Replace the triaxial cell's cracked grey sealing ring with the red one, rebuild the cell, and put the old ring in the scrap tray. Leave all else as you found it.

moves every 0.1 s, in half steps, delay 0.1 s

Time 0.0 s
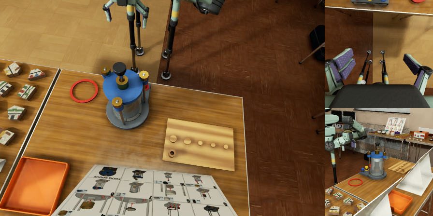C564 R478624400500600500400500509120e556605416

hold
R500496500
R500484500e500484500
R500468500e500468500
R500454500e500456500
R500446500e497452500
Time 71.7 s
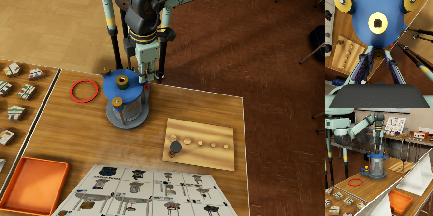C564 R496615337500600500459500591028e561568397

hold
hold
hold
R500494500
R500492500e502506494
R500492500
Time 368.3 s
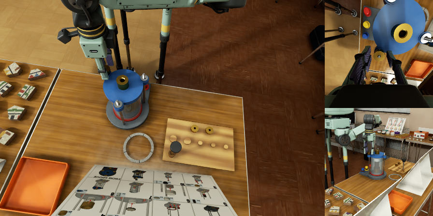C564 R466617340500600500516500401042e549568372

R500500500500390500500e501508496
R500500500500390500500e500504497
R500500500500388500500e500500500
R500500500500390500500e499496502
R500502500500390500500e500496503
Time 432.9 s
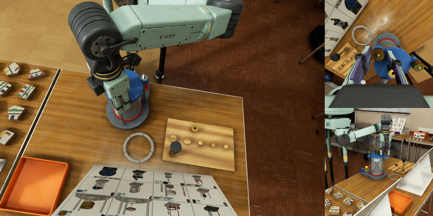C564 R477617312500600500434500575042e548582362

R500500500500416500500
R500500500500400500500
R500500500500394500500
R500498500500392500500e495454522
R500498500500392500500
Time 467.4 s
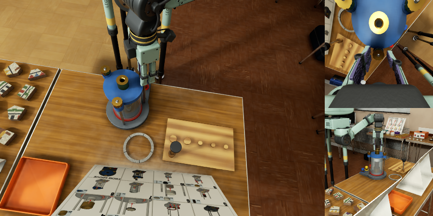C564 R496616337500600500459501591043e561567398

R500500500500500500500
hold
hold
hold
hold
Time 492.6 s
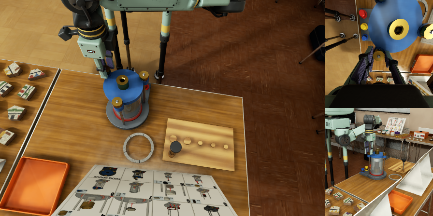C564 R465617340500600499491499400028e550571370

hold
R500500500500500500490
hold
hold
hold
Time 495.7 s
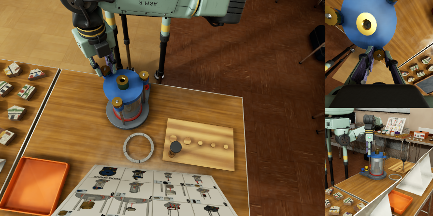C564 R465617340500600500418500443028e550576367

hold
hold
hold
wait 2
R500490500500496500500
R500478500500490500500
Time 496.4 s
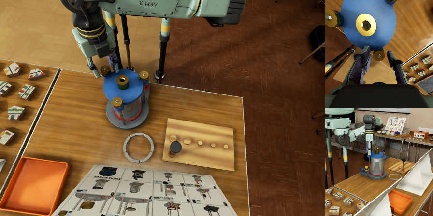C564 R465617340500600500417500444045e550576367

R501466498500486500500
R502460494500486500500
R509466479500488500500
R517480462500488500500
R524492447500488500500
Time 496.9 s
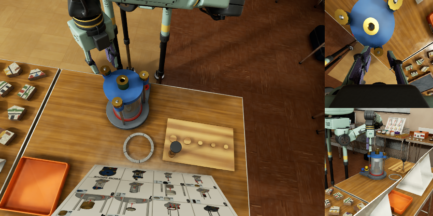C564 R466610339500600499423500436045e548572368

R529498438500488500500e500498500
R528500436500488500500
R527500437498486499500
R524500440498486499500
R522500443498488499500
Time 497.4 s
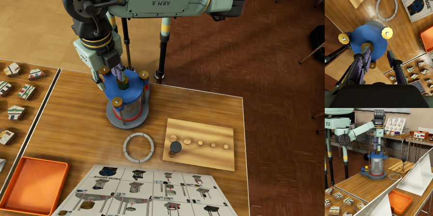C564 R473608323500600500431500427045e548572367

R516504457500488500500
R511508470498488499500
R506516482498488499500
R503520490497488500500
R501524496499492502500
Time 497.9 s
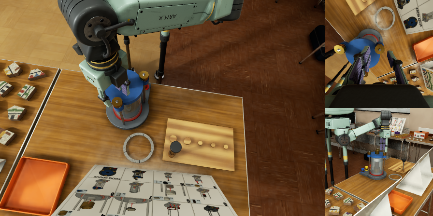C564 R477609313501600500439501421045e547572365

R502528501
R502526501
R500522500
R500514500
hold
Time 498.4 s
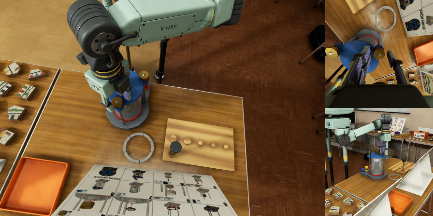C564 R477616312500600500443500418045e548575365

hold
hold
R500500500500500500475
hold
hold
hold
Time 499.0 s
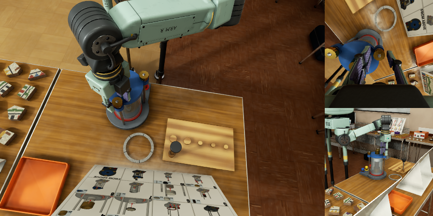C564 R477617312500600500443500418039e548576365

hold
hold
hold
hold
hold
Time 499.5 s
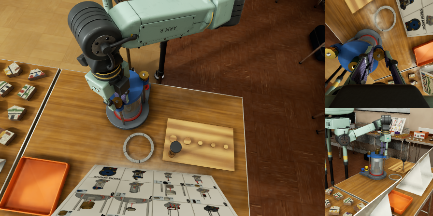C564 R477617312500600499443499418028e548576365

R502498501501500498490
hold
hold
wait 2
R502498501501520498500
R502500501501538498500
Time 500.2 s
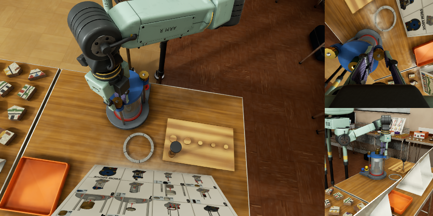C564 R477617312500600499442500418028e548575365

R502500501500544500500
R502500501500536500500
R502500501500524500500
hold
hold
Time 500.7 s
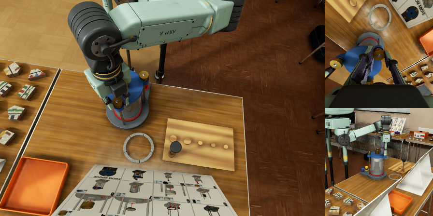C564 R477617312500600500422500437028e548579364

R502500501500522500500e499494502
R503498500500542500500e498480509
R501498498500546500500
R501498498498536499500
R501498498498522499500
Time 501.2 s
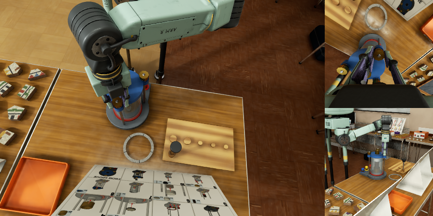C564 R477617312500600500411500455028e548577365

hold
hold
R501498498500504500517
hold
hold
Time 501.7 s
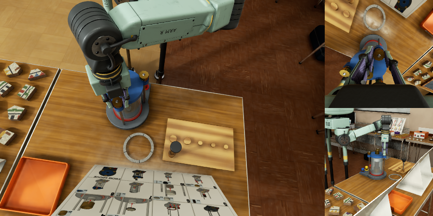C564 R477617312500600500407500463031e548577364

hold
hold
hold
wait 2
R500490500500506500500
R500478500500510500504
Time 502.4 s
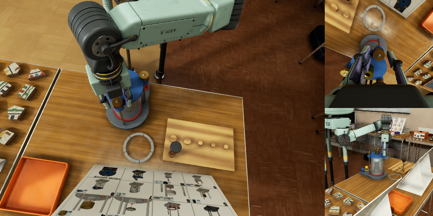C564 R477617312500600500407500464045e548578364

R500466500500512500500
R505460497500512500500
R521462486500512500500
R540472475500512500500e503488512
R559488465500512500500e509476525
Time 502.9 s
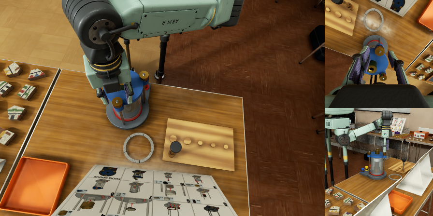C564 R479609311500600500404500474049e547575364

R569500458500512500503
R575506457498512499500
R580510454498512499505e511514509
R580508454498512499500
R582506455500512500500
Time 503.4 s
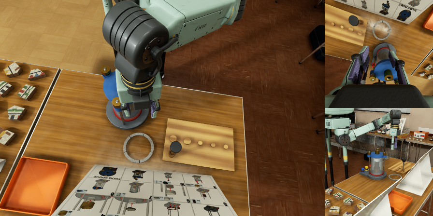C564 R497608300500600500401500485054e550575368

R578512457500512500500
R574520459498512499500
R563536463500514497500e503500505
R553552468500514497505
R537564476498512499500e509516505
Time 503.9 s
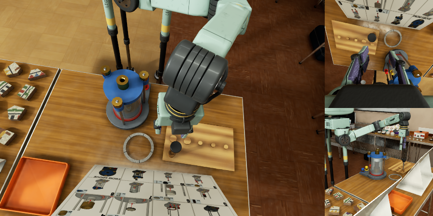C564 R515611290499600500400499495054e551578368

R522568485498512499500
R512562492498512499500
R502552497498510499497
R500540500500506500500
R500530500
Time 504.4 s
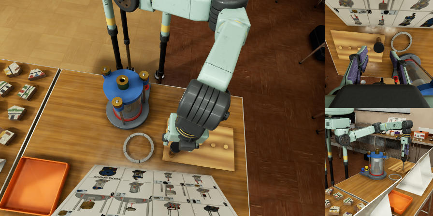C564 R522627286500600500400500506059e554584369

R501520498
R501514498
R500508500
hold
hold
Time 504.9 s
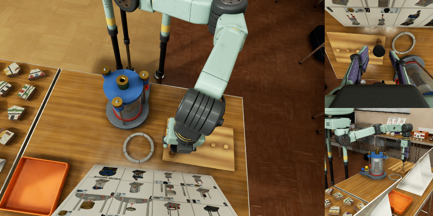C564 R522634286500600500400500508056e554587369

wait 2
R500508500500500500503
R498518499500500500496
R498530499
R498534499500502500491
R501534498
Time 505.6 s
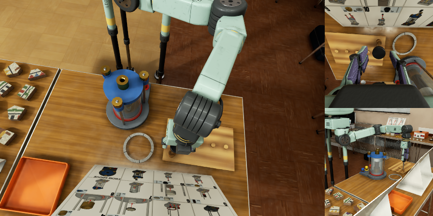C564 R522636285500600500400500508058e555588369

R502532497
R500530497
R498524499
R500512500
R500502500498498499503
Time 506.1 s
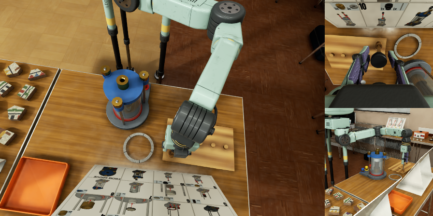C564 R522645285500600500400500509050e555592368

R500500500498500499503
R500500500500500500477
hold
hold
hold
